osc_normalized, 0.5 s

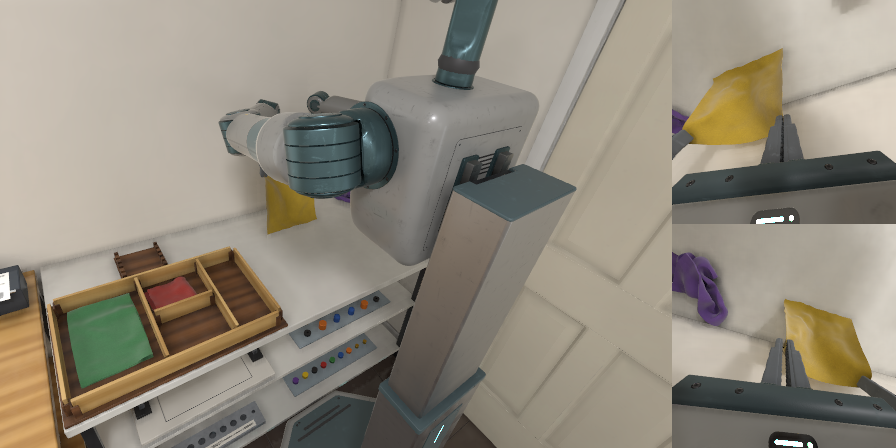R 766 -243 211, 7 1 -100, -14 99 0, 7. L 801 -57 204, 21 -8 -97, 21 98 -3, 2. Base. Camera -319 550 855, 62 -56 -56, -60 -79 12

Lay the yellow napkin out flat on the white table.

[-0.110, 0.043, 0.141, -0.025, 0.042, 0.365, 0.91, -0.193, 0.087, 0.172, 0.110, 0.069, -0.335, 1.00, 0.000, 0.000, 0.000]
